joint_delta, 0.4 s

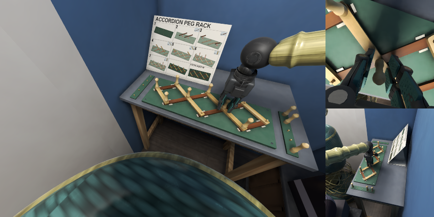R joints 135 32 56 124 119 66 71, 557 -47 38, 0 0 -100, 6 -100 0, 32. Torso joints 454. Base. Camera 118 36 435, 56 30 -77, 47 -88 0

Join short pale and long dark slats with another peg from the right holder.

R510504509495515514493501 B500500500
